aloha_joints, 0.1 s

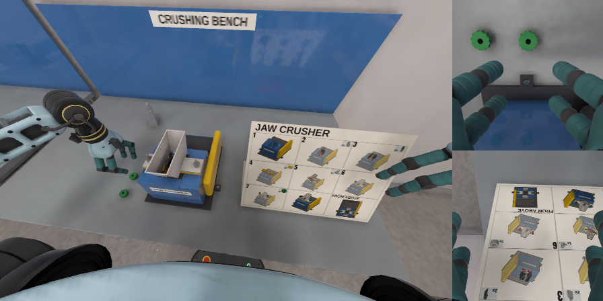R joints 90 99 -57 131 113 -114 -53, 284 -368 271, 0 0 -100, 0 100 0, 112, tips 19 -66 131, 19 66 131, -19 66 131, -19 -66 131. L joints -41 89 41 123 -91 90 29, 370 375 116, 0 0 -100, 100 -4 0, 42, tips 19 29 131, 19 -29 131, -19 -28 131, -19 29 131. Torso joints 633. Camera 126 7 545, 60 5 -79, 9 -100 0
[-0.714, 1.550, 0.708, 2.141, -1.593, 1.571, 0.514, 0.38, 0.019, 0.029, 0.131, 0.019, -0.029, 0.131, -0.019, -0.028, 0.131, -0.019, 0.029, 0.131, 1.567, 1.735, -0.990, 2.289, 1.976, -1.995, -0.929, 1.00, 0.019, -0.066, 0.131, 0.019, 0.066, 0.131, -0.019, 0.066, 0.131, -0.019, -0.066, 0.131, 0.633]

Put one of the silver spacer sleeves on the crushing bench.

[-0.621, 1.581, 0.777, 2.135, -1.482, 1.702, 0.531, 0.38, 0.019, 0.029, 0.131, 0.019, -0.029, 0.131, -0.019, -0.029, 0.131, -0.019, 0.029, 0.131, 1.567, 1.735, -0.990, 2.289, 1.976, -1.995, -0.929, 1.00, 0.019, -0.066, 0.131, 0.019, 0.066, 0.131, -0.019, 0.066, 0.131, -0.019, -0.066, 0.131, 0.633]
